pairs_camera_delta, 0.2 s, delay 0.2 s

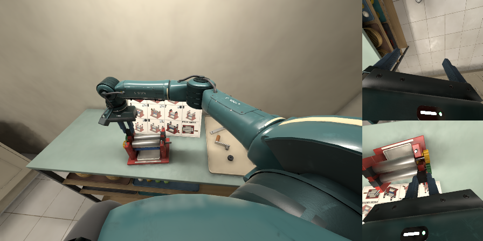R -239 43 549, 0 73 69, -100 4 -4, 22. L -486 286 147, 0 73 69, -48 60 -64, 110. Base. Head -31 43. Camera 562, 0 -73 -69

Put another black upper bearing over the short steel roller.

R: position x=+0 y=+8 z=+7 grip=-22 | L: position x=+0 y=+0 z=+0 | base forward=+0 left=+0 turn_left=+0.0
